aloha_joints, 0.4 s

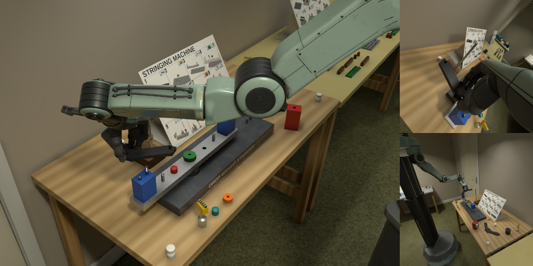R joints -66 38 50 -36 -98 104, 441 503 220, 0 0 -100, 76 -65 0, 48, tips 19 22 149, 31 89 150, 8 90 150, -13 52 68. Torso joints 838. Base. Camera -418 601 895, 76 -27 -59, -33 -94 1
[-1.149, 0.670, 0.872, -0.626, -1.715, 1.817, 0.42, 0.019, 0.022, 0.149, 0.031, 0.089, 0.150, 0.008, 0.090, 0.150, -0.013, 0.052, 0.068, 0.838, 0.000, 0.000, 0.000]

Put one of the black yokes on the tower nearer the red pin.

[-1.176, 0.663, 0.872, -0.584, -1.832, 1.996, 0.29, 0.021, 0.052, 0.142, 0.029, 0.074, 0.147, 0.008, 0.075, 0.146, -0.013, 0.052, 0.068, 0.838, 0.000, 0.000, 0.000]
